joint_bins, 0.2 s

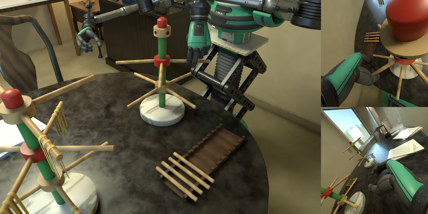R joints 63 50 -52 58 145 -57 -7, 638 -249 220, -11 96 -27, 99 11 1, 30, tips 15 24 124, 24 69 126, 6 69 125, -10 40 67, -21 39 59. L joints 111 48 -93 118 82 -101 117, 447 145 243, -17 -22 -96, -64 -72 28, 8, tips 15 -35 124, 23 -58 125, 6 -58 125, -10 -43 56, -22 -42 51. Torso joints 231. Base. Camera 1019 674 627, -50 -61 -61, -78 63 0

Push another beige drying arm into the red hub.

128 128 128 128 128 128 128 79 128 128 128 128 128 128 128 128 128 128 128 128 128 128 128 128 125 128 125 128 128 129 0 128 128 128 128 128 128 128 128 128 128 128 128 128 128 128 128 128 128 128
